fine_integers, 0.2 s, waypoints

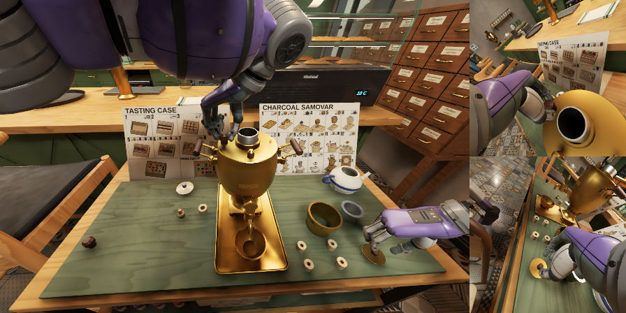R 316 -402 69, 0 0 -100, 46 89 0, 28, tips 15 26 124, 23 68 125, 6 68 126, -10 40 66. L 536 -34 290, 0 0 -100, -56 -83 0, 20, tips 15 -30 124, 24 -65 125, 6 -65 125, -10 -40 63. Base. Head -8 37. Camera 196 -12 479, 79 -11 -60, -14 -99 0
31603,-40217,6925,-7406,-30496,-2,2752,1498,2554,12446,2331,6801,12538,580,6812,12552,-978,4023,6606,53590,-3415,28952,-29984,9253,35,2021,1524,-2972,12392,2382,-6515,12528,596,-6471,12538,-985,-4048,6337,0,0,0,-1393,6470

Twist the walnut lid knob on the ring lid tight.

31606,-40217,6915,-7405,-30496,-1,2751,1419,2496,12356,2342,6811,12611,582,6807,12555,-977,4023,6615,53606,-3420,28923,-28284,13582,26,567,1519,-3430,12263,2345,-6172,12456,598,-6109,12399,-984,-4048,6037,-59,4,-2,-1370,6439
